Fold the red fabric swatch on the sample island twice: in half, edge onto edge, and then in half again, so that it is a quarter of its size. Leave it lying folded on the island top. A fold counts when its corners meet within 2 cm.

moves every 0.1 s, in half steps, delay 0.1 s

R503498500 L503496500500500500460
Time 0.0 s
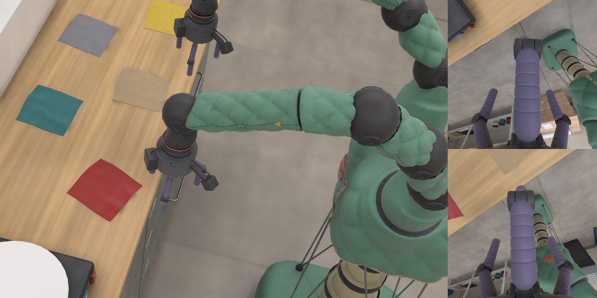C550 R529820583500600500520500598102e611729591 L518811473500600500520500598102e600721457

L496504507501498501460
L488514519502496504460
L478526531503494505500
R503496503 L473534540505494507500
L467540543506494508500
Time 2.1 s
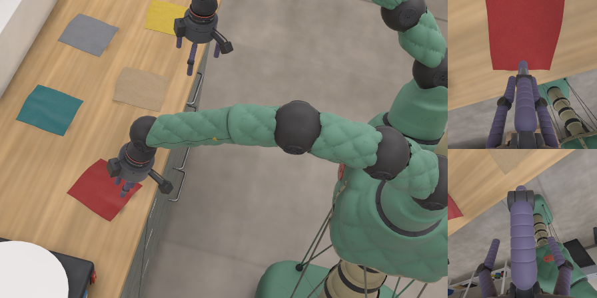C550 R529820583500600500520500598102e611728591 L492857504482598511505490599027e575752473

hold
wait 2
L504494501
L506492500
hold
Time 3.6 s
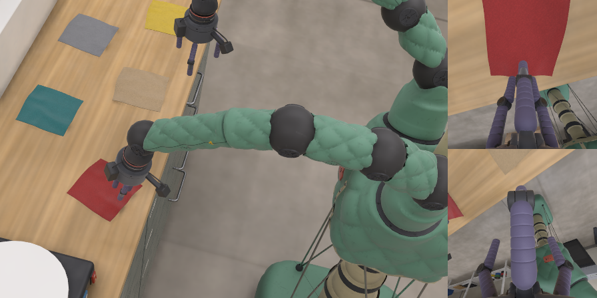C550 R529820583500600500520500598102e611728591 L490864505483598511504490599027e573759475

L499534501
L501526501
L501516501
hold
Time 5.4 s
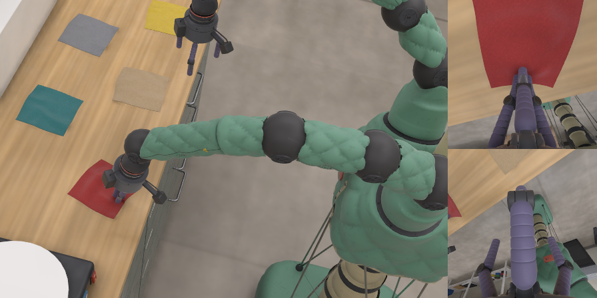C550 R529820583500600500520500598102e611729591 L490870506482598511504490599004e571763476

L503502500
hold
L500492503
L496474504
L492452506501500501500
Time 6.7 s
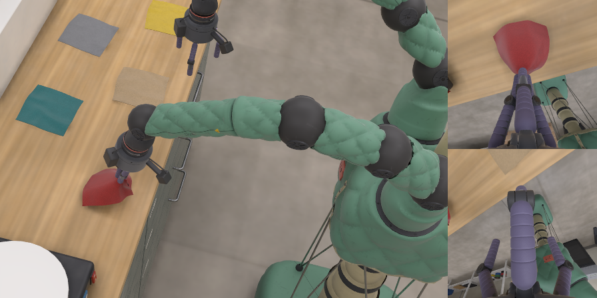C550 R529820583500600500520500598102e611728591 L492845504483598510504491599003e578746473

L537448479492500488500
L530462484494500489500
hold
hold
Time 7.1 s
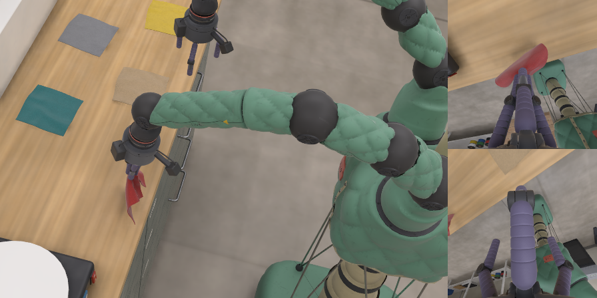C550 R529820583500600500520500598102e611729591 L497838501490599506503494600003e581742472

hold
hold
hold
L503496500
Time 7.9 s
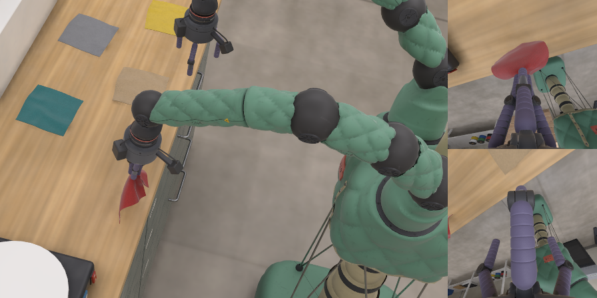C550 R529820583500600500520500598102e611728591 L498837501491599506504495600003e581742472

L485512511
L476518518
L467522522
L462524525500500503500
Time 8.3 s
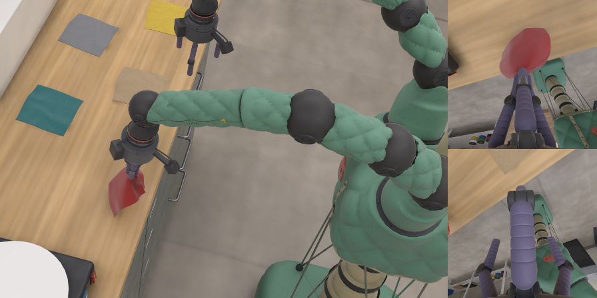C550 R529820583500600500520500598102e611729591 L495840502492600505504495600003e578746475

L456524528503500505500
L454528531503500508500
L451532531506500511500
L452540530506500514500
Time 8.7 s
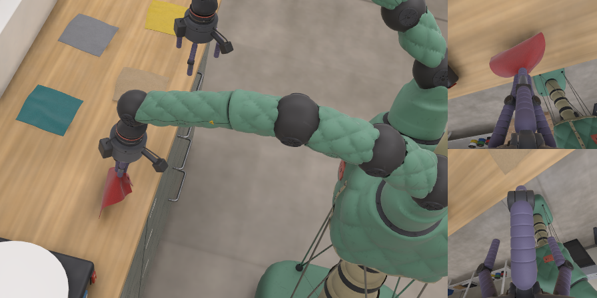C550 R529820583500600500520500598102e611728591 L487844507489599507504494600003e573755479

L456546528506500514500
L462550525508500512500
L467550522506500511500
L474548517505500510500
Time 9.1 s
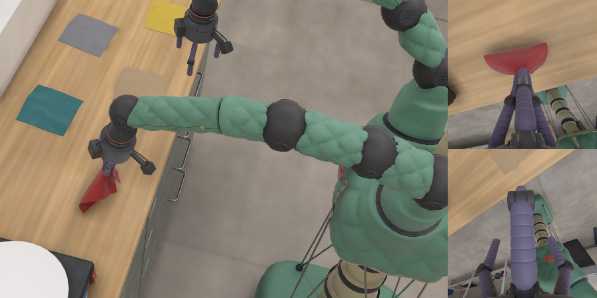C550 R529820583500600500520500598102e611728591 L480852512483598511504490599003e570764482

L480544514503500508500
L488530508
hold
hold
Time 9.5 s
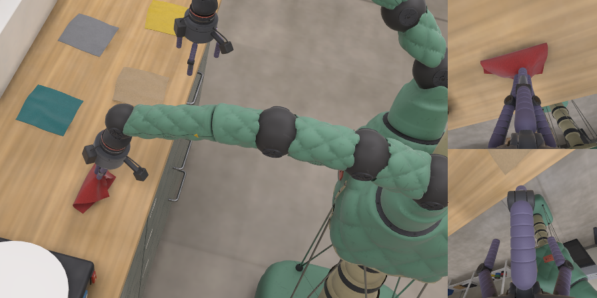C550 R529820583500600500520500598102e611728591 L476859514479597512505488599003e569770484

hold
hold
hold
L496502496508510509500
L488510492514522518500
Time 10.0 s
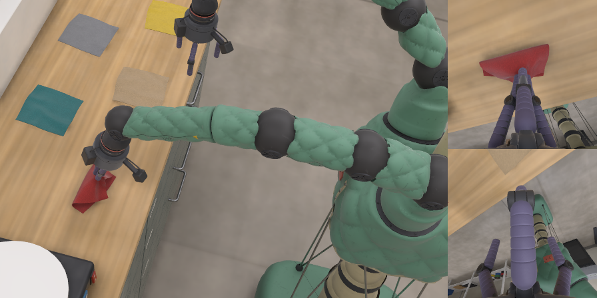C550 R529820583500600500520500598102e611728591 L476860514478597513506488599003e569770483

L482518490517532523500
L481524488515540519500
L481526488511544512500
L482528490505544507500
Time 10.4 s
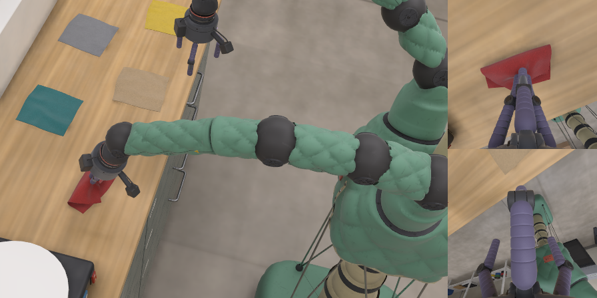C550 R529820583500600500520500598102e611728591 L472864512473593526527481594003e568772478

L490530494503532503500
L496528499501520501500
L503518500500508500500
hold
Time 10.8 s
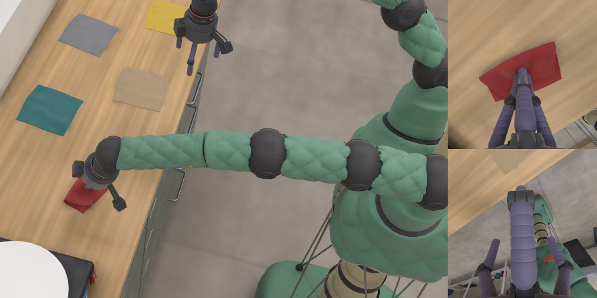C550 R529820583500600500520500598102e611728591 L470869511476592531541480589003e566781478

hold
hold
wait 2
L503498500
L503498500500500500540
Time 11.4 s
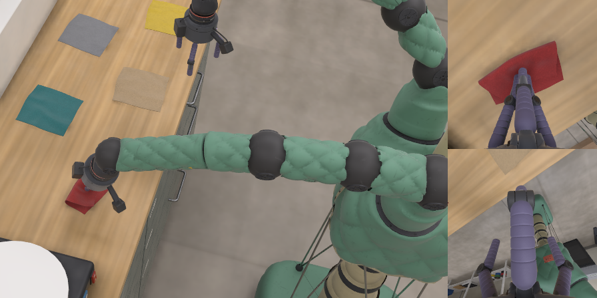C550 R529820583500600500520500598102e611728591 L471869511476592531541481589003e566781478

L503498500500500500540
L504498501500500500540
L504496501500500500540
L507500501500500500538
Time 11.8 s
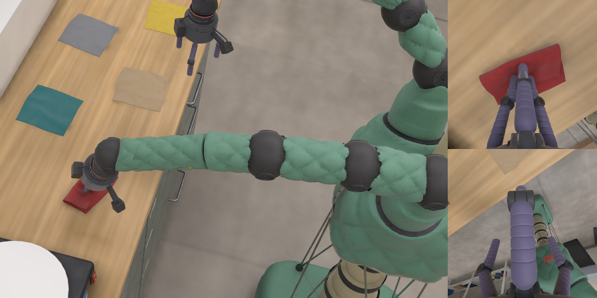C550 R529820583500600500520500598102e611728591 L470868511476592531541481589035e566781478

hold
hold
hold
hold
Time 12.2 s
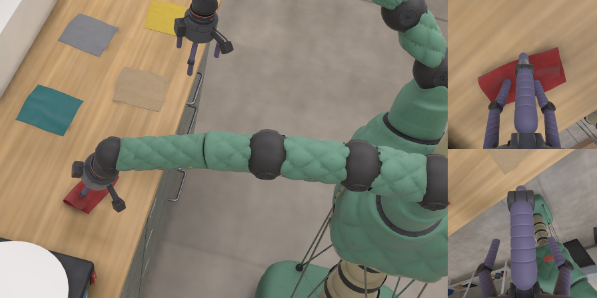C550 R529820583500600500520500598102e611728591 L470869511476592531541481589053e566781478

hold
L506494500
L506480500
L506464500500494500500
L504454498501482501500
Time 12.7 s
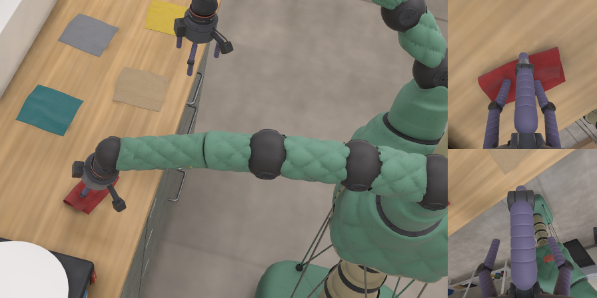C550 R529820583500600500520500598102e611728591 L471867511476592531540480589055e567779478

L503454497502470504500
L504464496503460505500
L502472494505454507500
L502478494506452505500
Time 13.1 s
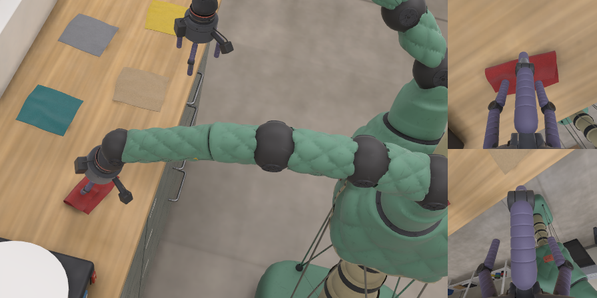C550 R529820583500600500520500598102e611728591 L471861511468591527523480595055e569770476

L501484496504460504500
L503490497503474503500
hold
hold
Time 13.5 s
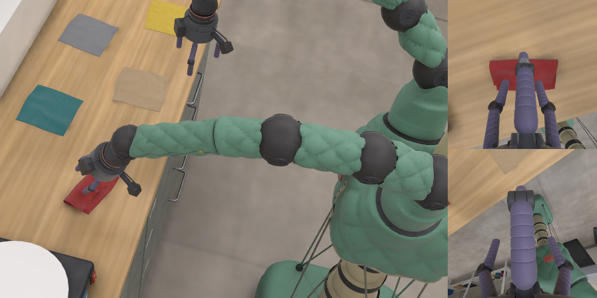C550 R529820583500600500520500598102e611728591 L470860510462590523505478597056e570766476

L503496500
hold
L501496501500500500487
L492496509500498500500
L483498517500496500500
L475500526
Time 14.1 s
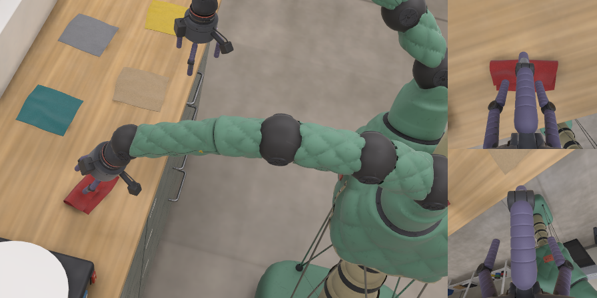C550 R529820583500600500520500598102e611728591 L469860511462590522504478597054e570767477

L472504529500494500500
L473514524
L481524518
L488532511
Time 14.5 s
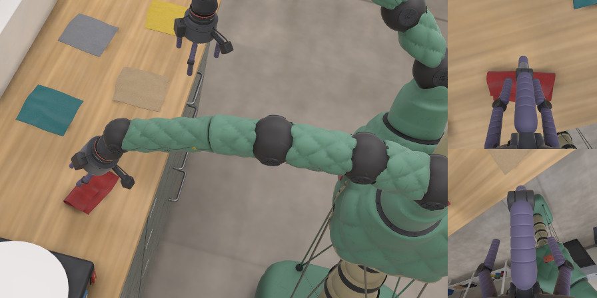C550 R529820583500600500520500598102e611728591 L464862515462590521502478598043e568775482

L496534504
L499532501
L503526500
L503516500
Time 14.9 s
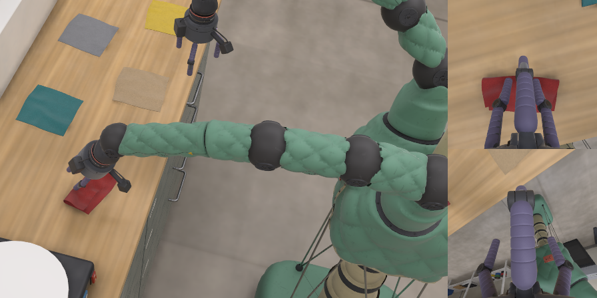C550 R529820583500600500520500598102e611728591 L463868516462590521502478597043e567781483

L504506501
L506494500
L507482498
L511472497500500500500
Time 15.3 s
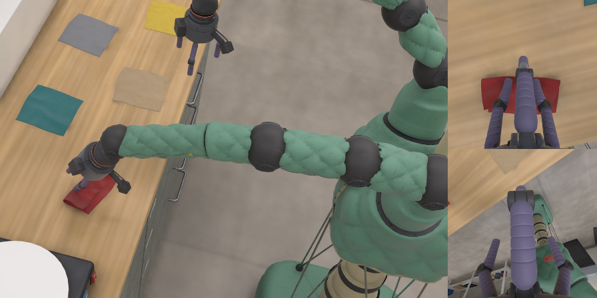C550 R529820583500600500520500598102e611729591 L463868516462590521502478598043e567781483

L517464493500500503500
L526466489503500505500
L535476485503500508500
L539486481505500510500
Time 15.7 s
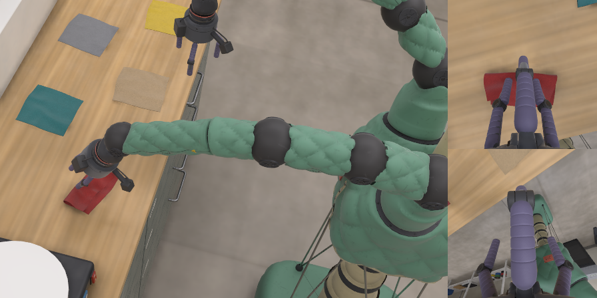C550 R529820583500600500520500598102e611728591 L466863514459589522502477597043e569772480

L537492482503500508500
L528494487503500505500
hold
hold
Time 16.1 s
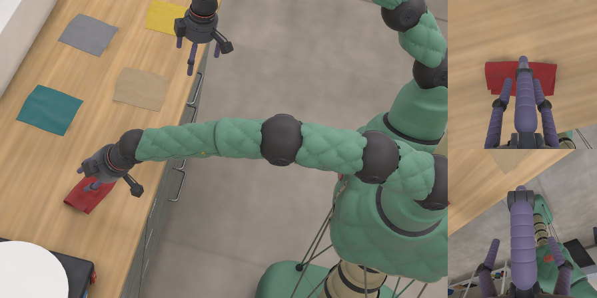C550 R529820583500600500520500598102e611728591 L471862512456587524503475597042e571765476

hold
L503496500
hold
L507496498500492500490
L513496498501476499500
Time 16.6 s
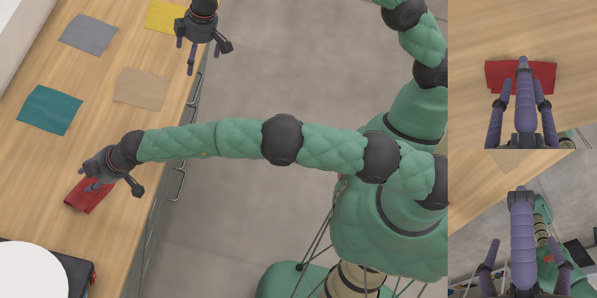C550 R529820583500600500520500598102e611728591 L471863512456587523502475597043e571765475

L520498496503462497500
L524500497501454496500
L524502494501454496500
L522506496501454496500e503502521
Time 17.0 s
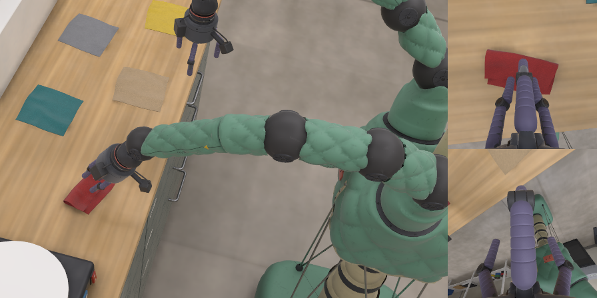C550 R529820583500600500520500598102e611728591 L474863511453587514480474595033e573763477

L518514495501462496500
L514522499
L507524501501488499500
L504524501
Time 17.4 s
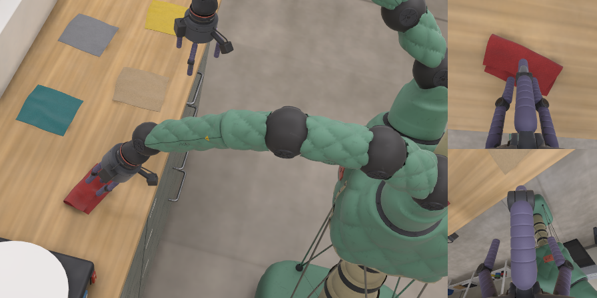C550 R529820583500600500520500598102e611729591 L476866510453588507465474590032e573764479

L503520500500498500500
hold
L506506500
hold
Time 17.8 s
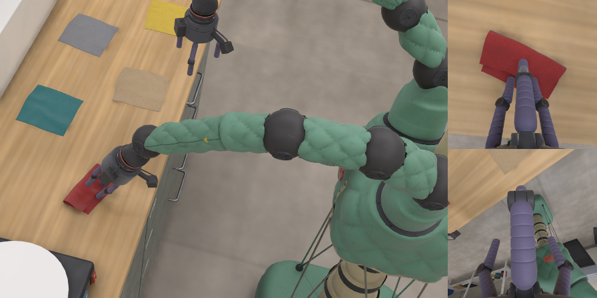C550 R529820583500600500520500598102e611729591 L476868510453588506464474590032e573766480

hold
L506506500500500500510
hold
hold
hold
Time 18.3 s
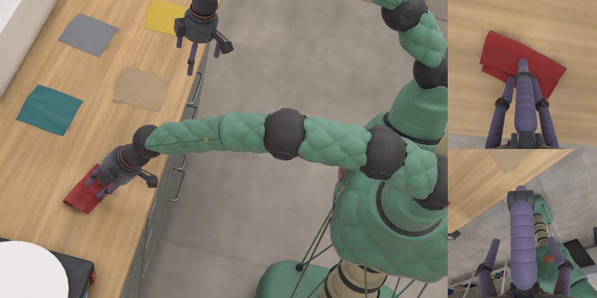C550 R529820583500600500520500598102e611729591 L476868510453588506464474590040e573765480

hold
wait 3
L506494500
L504484501499502499500
L499476501500510500500
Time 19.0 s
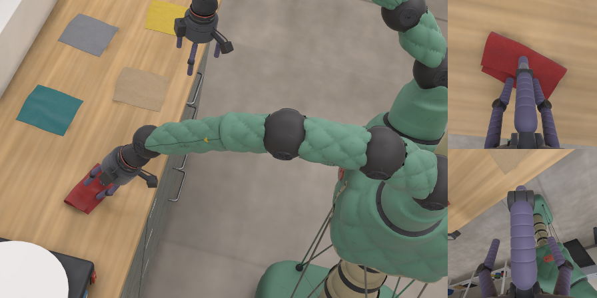C550 R529820583500600500520500598102e611729591 L476868510453588506464474590041e573765480

L493470502499520501500
L487474502499532504500
L485480502498540506500
L482488503498544506500
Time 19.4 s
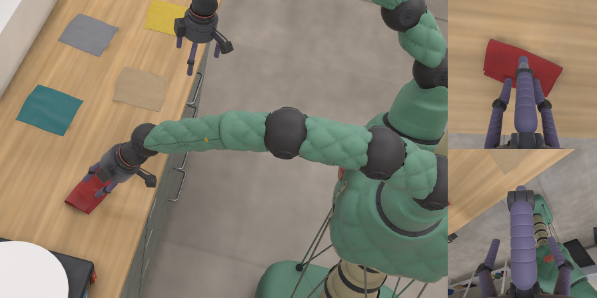C550 R529820583500600500520500598102e611728591 L474864511453588511475475593042e572763478

L482492503498544506500
L483504504499538504500
L489514506500530503500
L495522506
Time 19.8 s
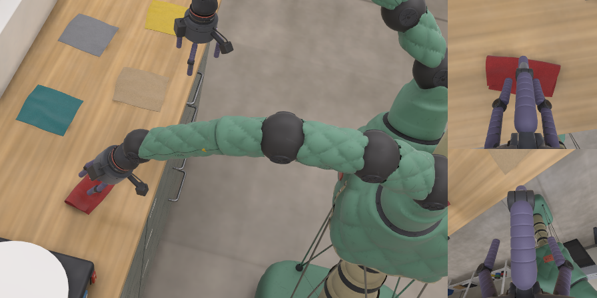C550 R529820583500600500520500598102e611728591 L471864511455587521498475597042e570766476

L500526503
L501526501500504500500
L503522500
L504520498
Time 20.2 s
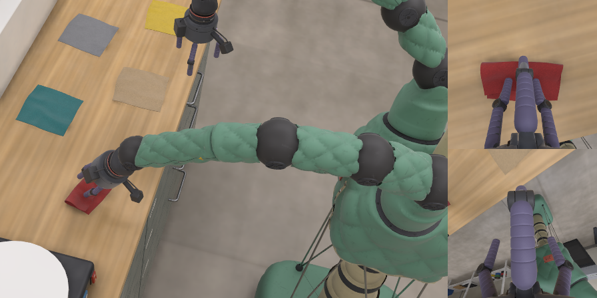C550 R529820583500600500520500598102e611728591 L470868512456586524503475597042e569769476

L506520500
hold
hold
L506520500499500499490
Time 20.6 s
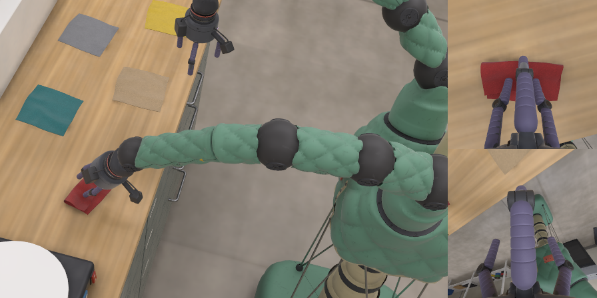C550 R529820583500600500520500598102e611729591 L470868512455586524503475597042e569770476

L507520501499500499490
L507518501499500499490
hold
L506518502501500499490
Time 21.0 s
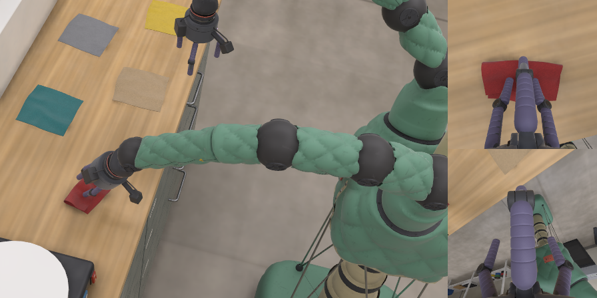C550 R529820583500600500520500598102e611729591 L470868511455586524503475597032e569770476

L507516504501500499490
L507516504501500499490
L507516504499500499490
hold
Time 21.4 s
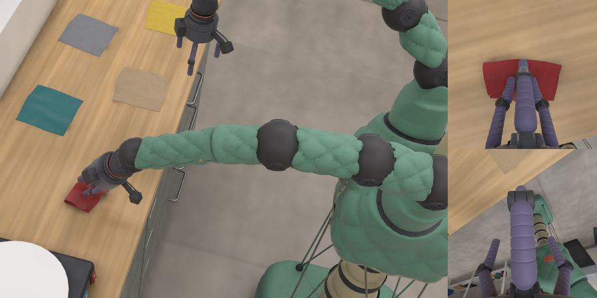C550 R529820583500600500520500598102e611729591 L470868511455586524503475597030e569770476

L507516504500502497490
L507514504500502497490
L509514502501500499490
L507514504501500499490
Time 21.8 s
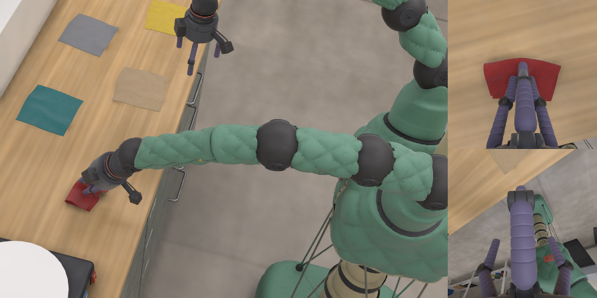C550 R529820583500600500520500598102e611729591 L470869511455586524504475597021e569770476

L509512502500500500492
L507512501499500499494
L507512501499500499494
L506510502
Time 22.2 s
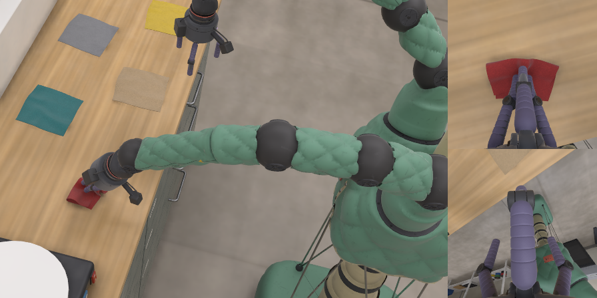C550 R529820583500600500520500598102e611729591 L470869511455586524503475597007e569770476

hold
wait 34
L507490501497500500500
L511472499493500502500
L514450496486500506500
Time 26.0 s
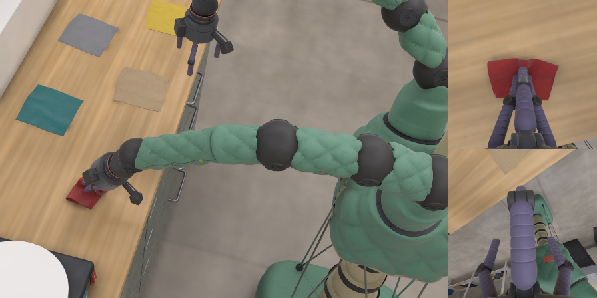C550 R529820583500600500520500598102e611729591 L471869511455587523503476597007e569769476

L512430492477500511500
L513430485468500517500
L512440481461500519500
L508454475459500522500
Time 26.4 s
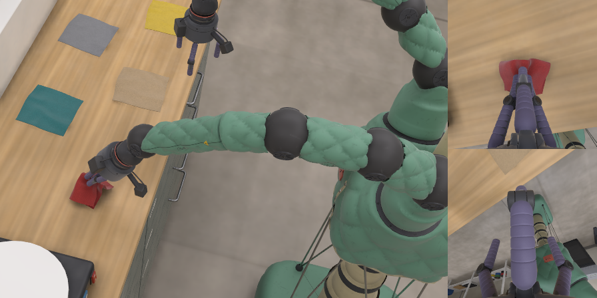C550 R529820583500600500520500598102e611728591 L472859509449585510505491599007e574759477

L504462474457500524500
L504472474457500524500
L506478476457500524500
L506486476456500522500
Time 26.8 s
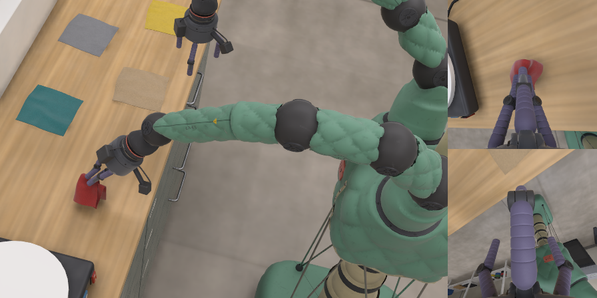C550 R529820583500600500520500598102e611729591 L473854505438578491505515599007e578758481

L504492477455498524500
L504496480456498525500
L506498481456500525500e505540528
L506500481457500524500e497544527
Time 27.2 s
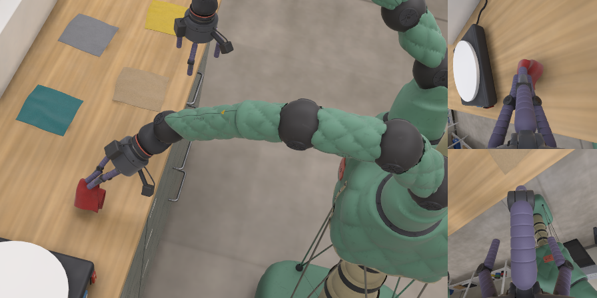C550 R529820583500600500520500598102e611729591 L473854502429565473501539592007e581763485

L504502480457500524500
L505506483457500524500
L503504481456500525500
L505508483456500525500
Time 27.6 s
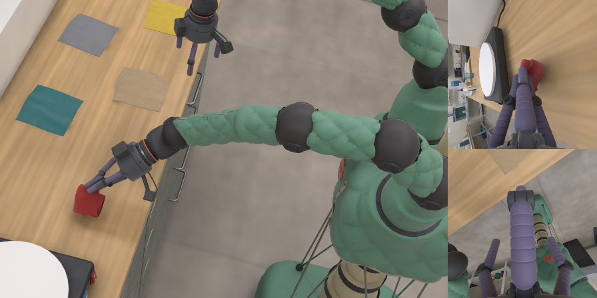C550 R529820583500600500520500598102e611729591 L474855498421547460495559580006e581770488

L505508483457500524500
L505506488470500516500
hold
hold
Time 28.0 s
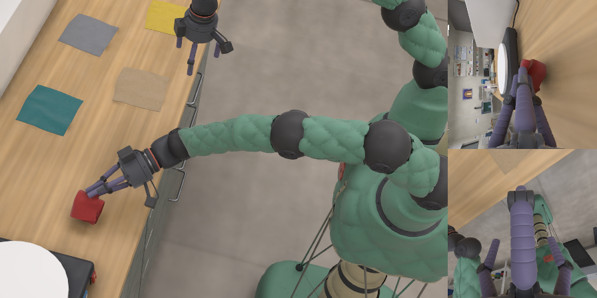C550 R529820583500600500520500598102e611729591 L474856496417530453488572568006e580779491

L504498498
hold
hold
hold
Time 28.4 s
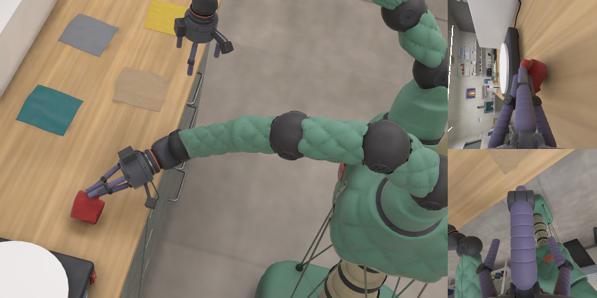C550 R529820583500600500520500598102e611729591 L474856496417530453487573567006e580779491

L505502510492500506500
L507508522485500508500
L511518536479500511500
L512520543482500511500
L516520551488500508500
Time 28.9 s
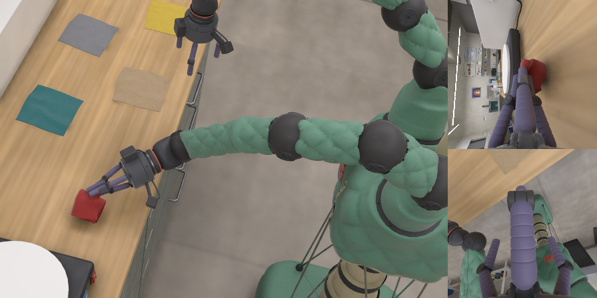C550 R529820583500600500520500598102e611729591 L475859500416523450484577562006e580786496

L516520554495500503500
L515520556503500500500
L515522556510500495500
L514520550515500492500
